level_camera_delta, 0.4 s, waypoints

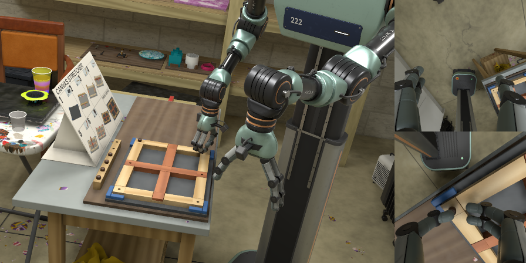R 132 835 1516, 0 100 0, -57 0 -82, 19, tips 0 -18 129, 12 17 131, -12 17 131. L 178 551 855, 0 100 0, -83 0 56, 126, tips 0 75 145, 12 -74 147, -12 -74 147. Base. Camera 891, 6 45 89, 99 -13 0

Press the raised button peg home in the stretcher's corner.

R502520503500501500501t500499502i500500500m500500500 L500500500 B500500500
